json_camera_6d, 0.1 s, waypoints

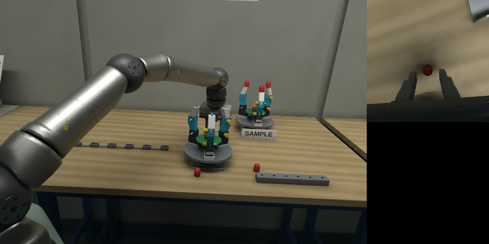R 119 45 1043, 1 87 49, 95 13 -27, 40. Base. Camera 465, 3 -93 -37
{"arm": {"position": [0.119, 0.045, 1.043], "rotation": [0.300, -0.470, 0.830, 0.954, 0.134, -0.268], "gripper": 0.040}, "base": [0.000, 0.000, 0.000]}

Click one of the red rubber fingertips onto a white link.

{"arm": {"position": [0.120, 0.066, 1.055], "rotation": [0.298, -0.471, 0.830, 0.954, 0.132, -0.268], "gripper": 0.040}, "base": [0.000, 0.000, 0.000]}
